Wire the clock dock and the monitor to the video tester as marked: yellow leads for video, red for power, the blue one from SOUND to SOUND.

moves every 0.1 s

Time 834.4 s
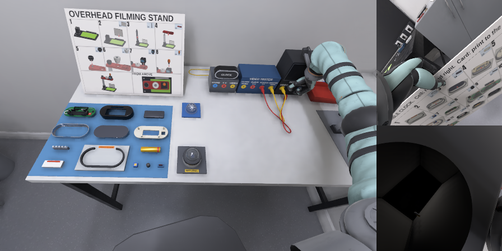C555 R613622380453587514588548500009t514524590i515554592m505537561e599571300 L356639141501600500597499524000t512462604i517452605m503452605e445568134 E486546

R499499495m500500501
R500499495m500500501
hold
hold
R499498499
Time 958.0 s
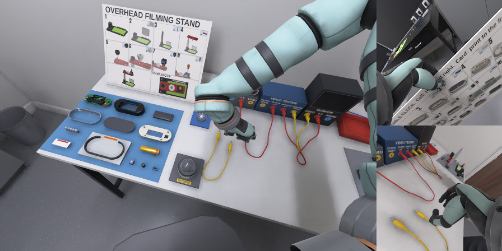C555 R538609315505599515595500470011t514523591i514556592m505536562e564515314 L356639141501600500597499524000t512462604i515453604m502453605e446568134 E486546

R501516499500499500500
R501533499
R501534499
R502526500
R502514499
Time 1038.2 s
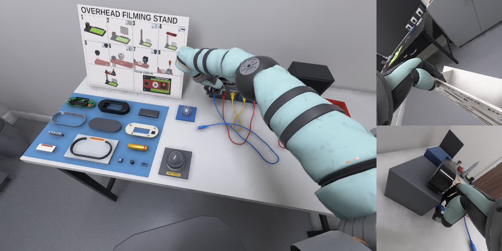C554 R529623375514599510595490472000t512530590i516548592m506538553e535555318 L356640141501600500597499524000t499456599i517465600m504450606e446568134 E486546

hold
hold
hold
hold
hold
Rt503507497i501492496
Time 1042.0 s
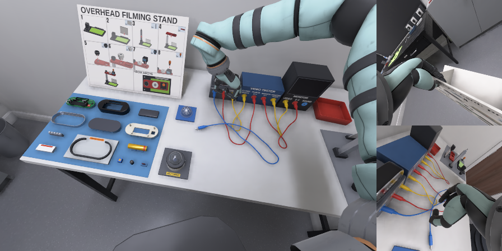C554 R532601352494599511591510461012t514522591i514556592m506537562e565523316 L356640141501600500597499524000t499456599i517464600m504449607e446568134 E486546

R471519475499525526500e514501498
R465515473497533527500e516501497
R460509472494541528500e516501497
R458503473490549528500e519503496
R458495478486556527500e519502496
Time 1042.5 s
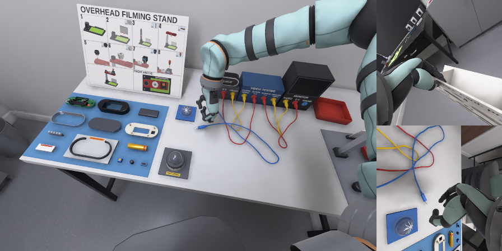C554 R509610338457587525528540413012t514522591i514556592m506537562e572524315 L356640141501600500597499524000t499456599i517464600m504449607e446568134 E486546

R461488484480561525500e520502495
R468485492475565522500e521505495
R477484502471568519500e521504494
R487487509468568517500e520504494
R499491513466567515500
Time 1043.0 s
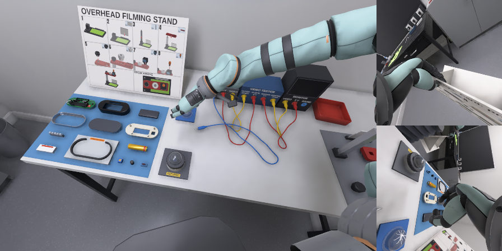C554 R494604336465586537424497436012t514522591i514556592m506537562e581525312 L356640141501600500597499524000t499456599i517464600m504449607e446569135 E486546

R510496514466564512500
R518502513468561510500
R525507510470557507500
R530510506473552505500
R531511502478545503500e511502494 Le499499500
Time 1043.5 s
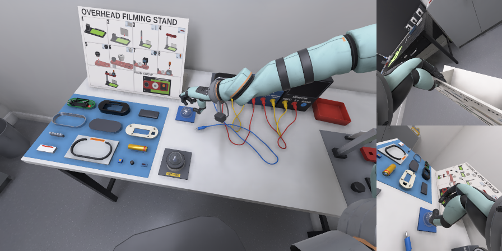C554 R503607342479597508424478561012t514522591i514556592m506537562e589527309 L356640142501600500597499524000t499456599i517464600m504449607e446569135 E486546

R529511498482539501500
R526510496485532500500
R521507495489524499500 Lt513486494
R515505495493516499500
R509502497496509499500
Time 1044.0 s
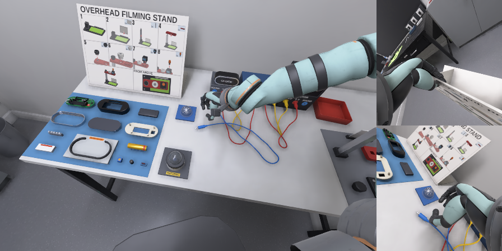C555 R515611339479598495466497594012t514522591i514556592m506537562e593526306 L356639141501600500597499524000t499456599i517464600m504449607e446568134 E486546

hold
hold
hold
hold
R501513500
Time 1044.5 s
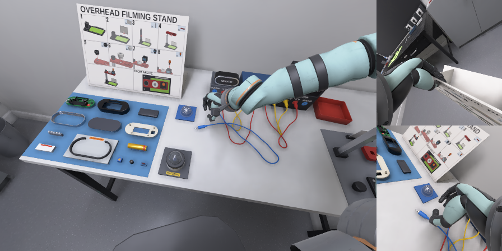C555 R517611339479598494470500596012t514522591i514556592m506537562e593526306 L356639141501600500597499524000t499456599i517464600m504449607e446568134 E486546

R501527501
R501528501
R501522501
R500512500
hold
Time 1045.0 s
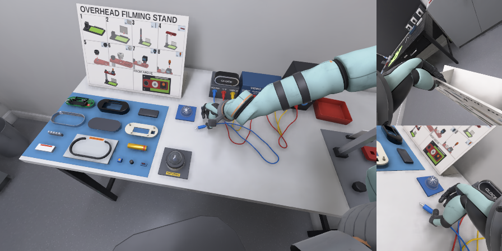C555 R517624339479598494470500595012t514522591i514556592m506537562e591536309 L356639141501600500597499524000t499456599i517464600m504449607e446568134 E486546

hold
R501498500
R500499500
R498505498500501500500
R496512496e493509505 Lt513487495i499503498
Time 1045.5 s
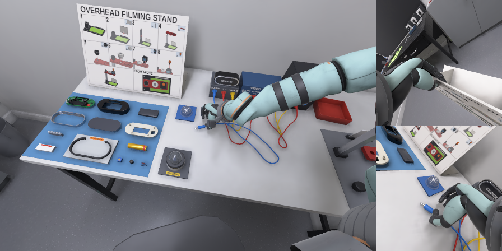C555 R516625339479598494471500596012t514522591i514556592m506537562e591537310 L356639141501600500597499524000t499456599i517464600m504449607e446568134 E486546

R497514497500501500500e493510505
R499512498
R501509498 Lt516486495i501501500m499511495
R501506499
hold
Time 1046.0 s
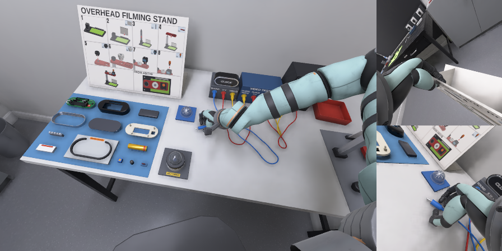C554 R515632338479598494472500596012t514522591i514556592m506537562e589542312 L356640141501600500597499524000t499456599i517464600m504449607e446568135 E486546

hold
hold
Rt500505500i500495500
hold
Ri501495500
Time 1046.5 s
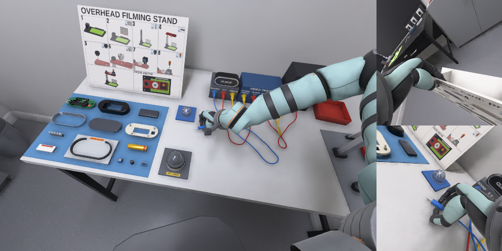C554 R515632338479598494472500596007t514525591i515553592m506537562e588543312 L356640141501600500597499524000t499456600i517463601m503449607e446568135 E486546

Ri501494500
Rt500501500i501495500 Li499503498
Rt500501500
R500500500t500499499i500499499
Rt500502498i500497497m500500498
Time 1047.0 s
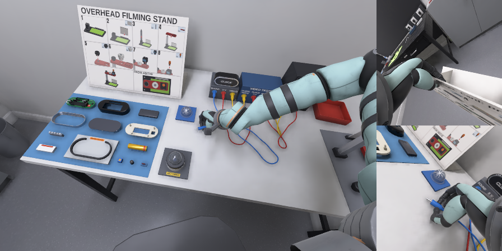C554 R515632338479598494472500596004t514527591i516548592m506537562e588543312 L356640141501600500597499524000t499456600i516464601m503449607e446568135 E486546

Rt501505497i501495496m500500497
hold
Rt501506498i501495498m500500497
R501499499
Rm500500497
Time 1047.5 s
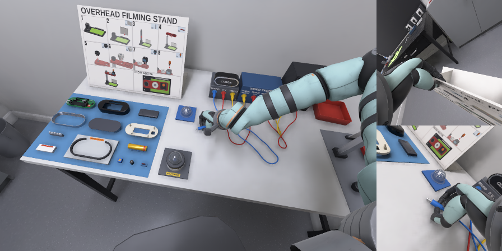C554 R515633338479598494472500596002t515528590i516547591m506537558e588543312 L356640141501600500597499524000t499456600i516464601m503449607e446568135 E486546

Ri501494498
R501500500
Rm500500498
hold
R501499499
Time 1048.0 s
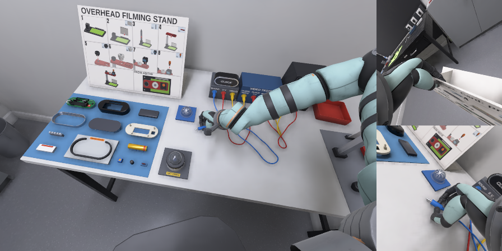C554 R515633339479598494472500596002t515528590i516547591m506537555e588543312 L356640141501600500597499524000t499456600i516464601m503449607e446568135 E486546

Rm500501498
R500500500
hold
hold
R501499500
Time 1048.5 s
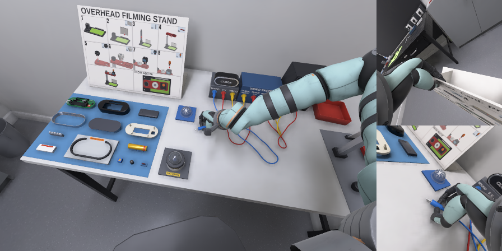C554 R515633339479598494472500596002t515528590i516547591m506538553e588543312 L356640141501600500597499524000t499456600i516464601m503449607e446568135 E486546

hold
hold
hold
R500493500499503500500
R500488500499506499500
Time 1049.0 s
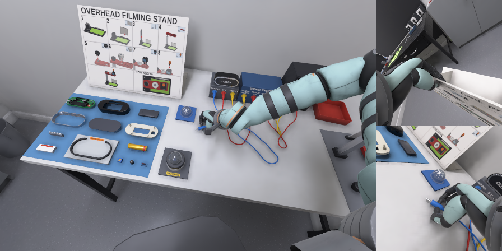C554 R515632338479598494474501596003t515527590i516547592m506538553e588542312 L356640141501600500597499524000t499456600i516464601m503449607e446568135 E486546

R501482500499508499500
R504478500498511499500
R510476500496514500500
R516478501496517500500
R523483501496518499500e509484492
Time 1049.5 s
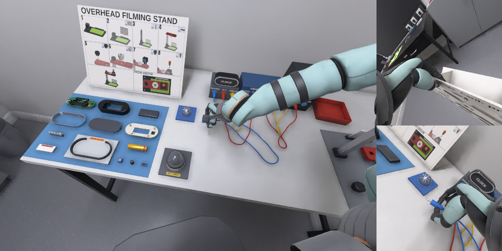C554 R519621339478597494497506600002t515527590i516547592m506538553e591535310 L356640141501600500597499524000t499456600i516464601m503449607e446568135 E486546

R529489500495517500500e513486489 Lt515485495
R534493501495517500500
R537495502496518500500
R540499502496518500500
R541500502495518501500
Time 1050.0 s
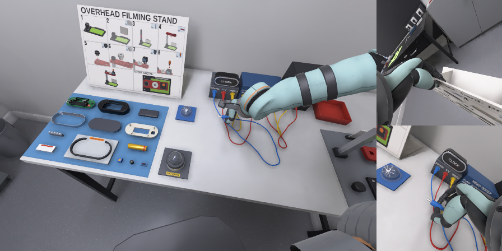C554 R535618339476597493527513596002t515528590i516547592m506538553e600530302 L356640141501600500597499524000t498456600i516464601m503449607e446568135 E486546

R541499502496518501500
R542499502496518501500
R541499502496518502500e516495481
R540499502496517502500
R541499502497517502500
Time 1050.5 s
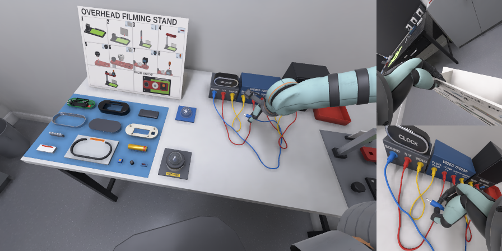C554 R560619341470595495559523578002t515528590i516547592m506538553e610529291 L356640142501600500597499524000t498456600i516464601m503449607e446569135 E486546

R541500502497518502500
R540499503497518503500
R540499503497518503500
R540499502497518503500
R539498502498517503500
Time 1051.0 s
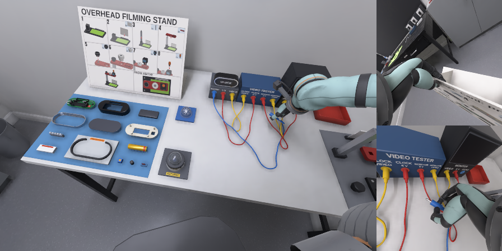C554 R580619343464593500578530555002t515528590i516547592m506538553e617529281 L356640142501600500597499524000t498456600i516464601m503449607e445569135 E486546

R539498502498517503500
R540498503498518504500
R540499503499518504500
R539500503499518503500
R536501505499517503500
